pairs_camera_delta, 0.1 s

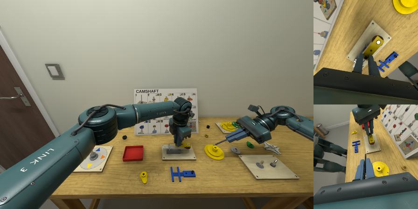R 325 151 465, -82 52 25, -2 -45 89, 4. L 104 191 528, 0 89 46, 42 42 -81, 16. Base. Camera 1312, 0 -89 -46

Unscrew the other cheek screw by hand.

R: grip=-4 | L: position x=+1 y=+0 z=+0 rotation rx=+0.0 ry=+20.0 rz=+10.3 | base forward=+0 left=+0 turn_left=+0.0
